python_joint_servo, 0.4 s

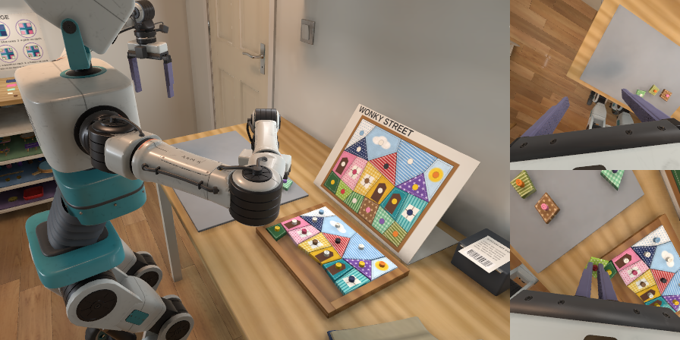R joints 80 66 -83 120 -94 91 15, 387 -290 854, 0 0 -100, 61 -79 0, 12. L joints 116 66 -84 122 -64 109 -89, 332 280 1045, 0 0 -100, 50 -87 0, 128. Torso joints 307. Base. Camera -94 -908 1451, 50 69 -52, 81 -59 0
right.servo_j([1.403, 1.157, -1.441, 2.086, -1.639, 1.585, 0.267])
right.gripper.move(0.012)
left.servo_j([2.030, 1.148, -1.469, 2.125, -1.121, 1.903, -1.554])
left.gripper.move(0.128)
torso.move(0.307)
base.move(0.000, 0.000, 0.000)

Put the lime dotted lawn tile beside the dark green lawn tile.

right.servo_j([1.396, 1.228, -1.428, 2.069, -1.631, 1.580, -0.138])
right.gripper.move(0.000)
